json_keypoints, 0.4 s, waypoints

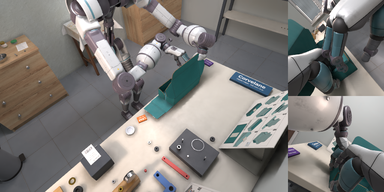R 541 155 72, 52 -3 -85, 85 -5 52, 47, tips 22 25 153, 30 91 155, 6 94 155. L 631 136 37, 14 0 -99, 5 100 1, 6, tips 20 -45 151, 29 -70 153, 6 -72 152. Base. Camera 1032 -675 907, -49 41 -77, 73 67 -10
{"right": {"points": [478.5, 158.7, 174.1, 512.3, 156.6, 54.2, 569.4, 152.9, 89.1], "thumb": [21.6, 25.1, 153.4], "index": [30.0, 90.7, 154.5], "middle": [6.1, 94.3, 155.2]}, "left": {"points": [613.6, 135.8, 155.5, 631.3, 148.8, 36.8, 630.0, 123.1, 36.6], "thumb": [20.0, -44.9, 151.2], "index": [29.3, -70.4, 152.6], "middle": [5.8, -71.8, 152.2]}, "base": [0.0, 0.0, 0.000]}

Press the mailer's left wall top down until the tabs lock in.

{"right": {"points": [487.9, 154.0, 187.6, 517.1, 152.5, 67.2, 571.5, 149.7, 96.2], "thumb": [21.5, 26.0, 153.4], "index": [29.9, 90.8, 154.8], "middle": [6.1, 82.1, 156.1]}, "left": {"points": [615.8, 136.4, 151.6, 632.6, 144.9, 32.6, 631.4, 124.0, 32.8], "thumb": [25.2, -69.3, 142.1], "index": [29.3, -58.1, 148.5], "middle": [6.7, -65.9, 150.3]}, "base": [0.2, -0.1, -0.001]}
